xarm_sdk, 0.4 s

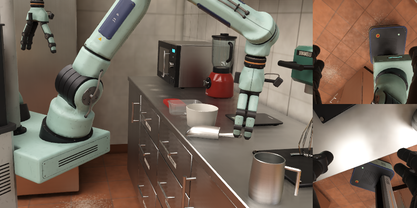R 266 -704 150, 6 9 -99, -96 -27 -8, 114, tips 0 -69 177, 15 67 178, -15 68 178. L 342 295 299, 0 0 -100, 0 -100 0, 152, tips 0 92 177, 15 -91 178, -15 -91 178. Camera -733 -995 447, 83 50 -24, 53 -85 4
right.set_servo_cartesian([266.4, -704.0, 150.0, -175.4, 3.9, -74.1])
right.set_gripper_position(636)
right.move_thumb(0.0, -69.0, 176.7)
right.move_index(15.2, 67.4, 178.2)
right.move_middle(-15.2, 67.5, 177.9)
left.set_servo_cartesian([341.6, 295.1, 299.1, 179.8, -0.1, 0.0])
left.set_gripper_position(850)
left.move_thumb(0.0, 92.0, 176.6)
left.move_index(15.2, -90.6, 178.0)
left.move_middle(-15.2, -90.6, 178.0)

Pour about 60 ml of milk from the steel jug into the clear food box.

right.set_servo_cartesian([197.6, -764.9, 152.3, -177.9, 8.4, -74.4])
right.set_gripper_position(639)
right.move_thumb(0.0, -68.7, 176.7)
right.move_index(15.2, 67.5, 178.2)
right.move_middle(-15.2, 67.6, 177.8)
left.set_servo_cartesian([341.4, 295.3, 299.0, 180.0, 0.0, 0.0])
